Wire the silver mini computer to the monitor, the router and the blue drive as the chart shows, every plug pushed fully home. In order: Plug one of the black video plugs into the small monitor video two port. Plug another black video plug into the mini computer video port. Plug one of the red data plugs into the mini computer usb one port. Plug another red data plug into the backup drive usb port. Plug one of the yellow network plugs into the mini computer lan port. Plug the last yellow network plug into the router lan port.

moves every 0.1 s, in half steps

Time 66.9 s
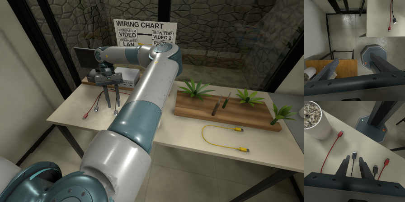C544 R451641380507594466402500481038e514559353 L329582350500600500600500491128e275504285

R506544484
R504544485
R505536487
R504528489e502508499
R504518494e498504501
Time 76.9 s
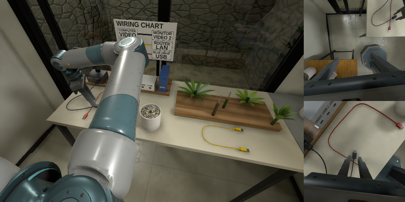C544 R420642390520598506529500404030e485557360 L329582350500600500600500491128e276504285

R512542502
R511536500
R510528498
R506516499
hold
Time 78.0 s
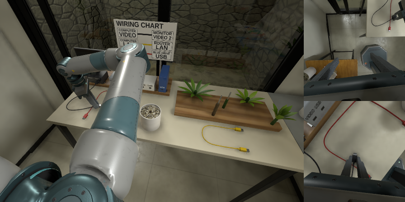C544 R421650390520598506529500404019e486562360 L329582350500600500600500491128e276504285

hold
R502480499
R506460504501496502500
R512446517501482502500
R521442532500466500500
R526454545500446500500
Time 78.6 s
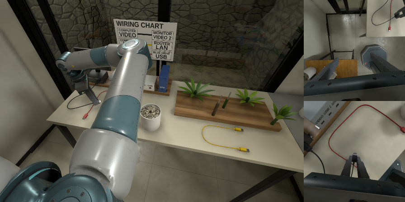C544 R423643393519598508537500407020e488558359 L329582350500600500600500491128e276504285

R531466556500432500500
R533478560500422500500
R533488562502418499500
R531494563502416499500
R533496562502416499500
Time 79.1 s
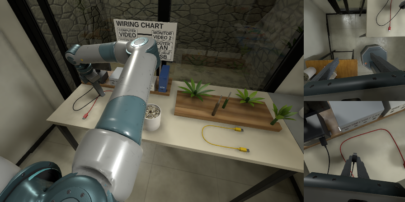C544 R429639405513598516578500437019e496556358 L329582350500600500600500491128e276504285

R532496564502418499500
R533496566502426499500
R530496565500448500500
R525498563
R519500555
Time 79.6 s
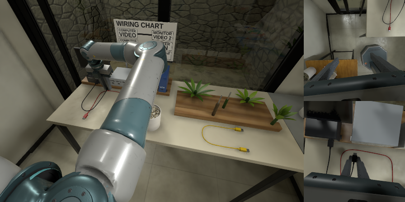C544 R435638418505598520597500477019e501559357 L329582350500600500600500491128e275504285

R514500542503496501500
R508500525
hold
hold
hold
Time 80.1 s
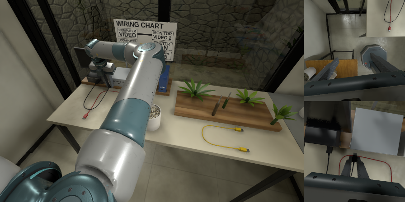C544 R436639424504598521598500479019e500560358 L329582350500600500600500491128e275504285

R502498499
hold
R503498501
R505500507502500499500
R507500512504500498500
R506500513
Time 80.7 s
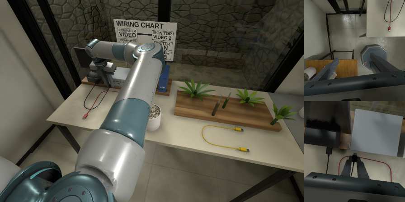C544 R437639425504598521598500479019e500561358 L329582350500600500600500491128e275504285

R505500511
R503498512
R504498514
R505498515
R506498519
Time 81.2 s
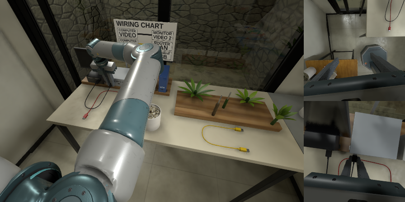C544 R437639427505598521598500479019e498561358 L329582350500600500600500491128e275504285

R507498521
R508498523
hold
R505498511
R504500505
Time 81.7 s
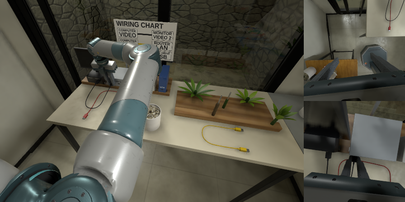C544 R437639429505598520598500479019e497562358 L329582350500600500600500491128e276504285

R504500500
R503500497
hold
R502498495
hold
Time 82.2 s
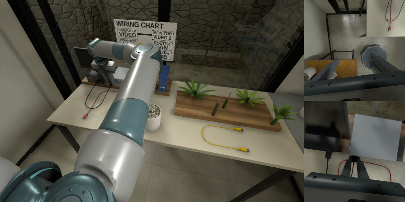C544 R437639429505597522598500479019e498561358 L329582351500600500600500491128e276504285

hold
hold
R504498498
R503498501500500500515
R503500501500500500511
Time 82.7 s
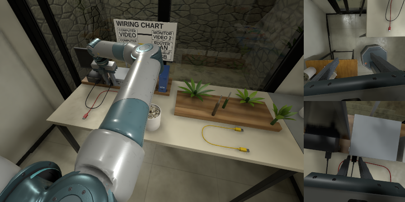C544 R438639429505597522598500479034e498561358 L329582350500600500600500491128e275504285

hold
hold
R501494497
R501478493
R503458486e503472497
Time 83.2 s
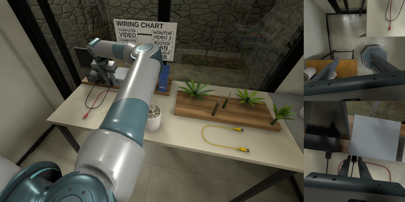C544 R438638429505597522598500479030e498561358 L329582351500600500600500491128e275504285

R511442469500506500500
R520436454500514500500
R532446443500532500500
R538462438500552500500
R543478438500568500500
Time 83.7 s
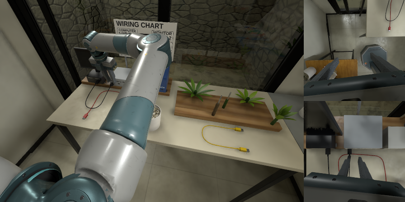C544 R442628420509597522592500461030e504553355 L329582350500600500600500491128e276504285

R542488441500578500503
R541496443500582500500
R541498443500584500495
R541502443500584500500
R540504441500584500500e511490495
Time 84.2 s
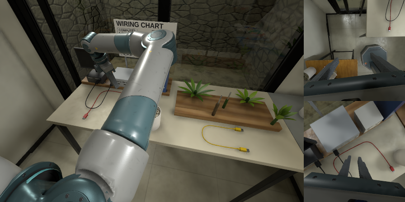C544 R450627408519597514556501417028e508549354 L329582350500600500600500491128e276504285

R540504441499582498500
R538504442499582498500
R540504441497584499500
R540502441498584501497
R538502442500584500507
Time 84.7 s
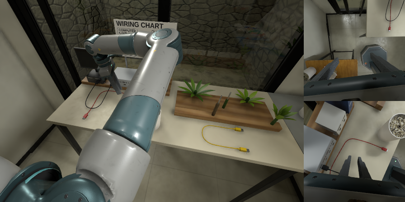C544 R457629397524597501502500400025e512548352 L329582350500600500600500491128e275504285

R536504441500584500500
R536504441499584498500
R537504440499582498500e537498484
R538504442497582499500e541496480
R538504442498582501500
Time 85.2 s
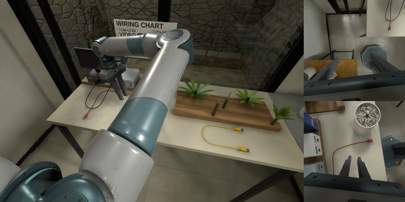C544 R464630386521597487447500415025e520548349 L329582350500600500600500491128e275504285

R536504443498584501500
R534504444497584499500
R533504444497584499500
R533504444497584499500
R531504445500584500500
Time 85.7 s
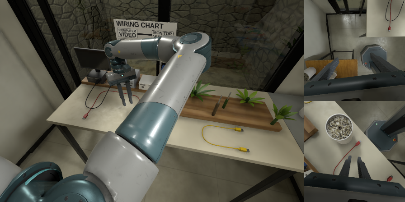C544 R471631375510597477409500459025e531548343 L329582350500600500600500491128e275504285

R531506445500584500500
R531508445498582501500e563502455
R531514445498580501500e567502449
R529526446498566501500
R524536450498550501500
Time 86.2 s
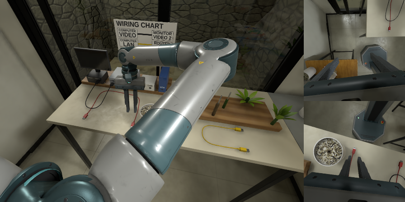C544 R477634364497597475401500512025e545548333 L329582350500600500600500491128e275504285

R514540461498530501500
R506538473
R501526487
hold
hold
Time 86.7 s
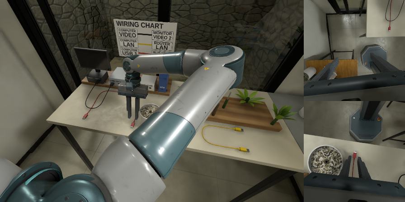C544 R478640360494597475402500521025e549552330 L329582351500600500600500491128e275504285

hold
hold
R499516494
R498532490
R496544486
R496544486
